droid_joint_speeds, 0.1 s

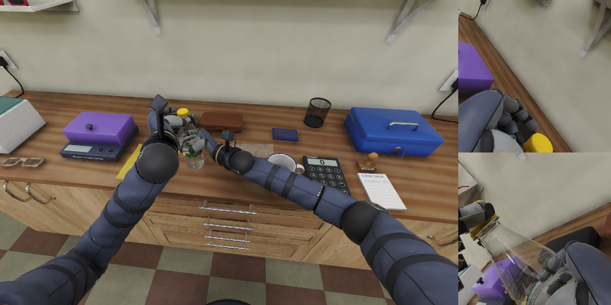R joints 54 9 -75 77 -142 3 -84, 562 220 940, -16 98 -15, 98 17 9, 11, tips 19 23 122, 18 53 121, 3 44 124, -12 50 119, -27 62 109. L joints 24 22 -28 133 -22 -89 120, 564 188 1050, 88 -36 -30, -38 -93 0, 28, tips 15 -17 124, 15 -77 125, 6 -44 74, -10 -41 66, -21 -39 60. Torso joints 654. Camera 130 9 1367, 69 7 -72, 11 -99 0

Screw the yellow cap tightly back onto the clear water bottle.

[0.01, 0.00, 0.00, 0.00, 0.00, 0.01, 0.00, 0.99, 0.000, 0.000, 0.000, 0.000, 0.000, 0.000, -0.004, 0.016, 0.016, 0.000, 0.000, 0.000, 0.000, 0.000, 0.000, 0.43, -0.72, -0.51, -0.77, -1.52, -1.05, 0.27, 0.71, 0.000, 0.000, 0.000, 0.000, 0.000, 0.000, 0.000, 0.000, 0.000, 0.000, 0.000, 0.000, 0.000, 0.000, 0.000, -0.004]
